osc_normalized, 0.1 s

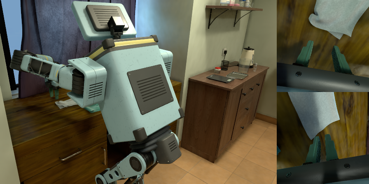R 520 -99 819, 66 0 -75, 75 -1 66, 12. L 579 156 842, 9 0 -100, -98 -18 -9, 42. Base. Camera -728 745 1399, 64 -69 -36, -72 -69 4

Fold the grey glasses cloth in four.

[-0.022, -0.025, 0.041, 0.035, 0.057, -0.055, 0.78, 0.000, 0.000, 0.000, 0.000, 0.000, 0.000, 0.23, 0.000, 0.000, 0.000]
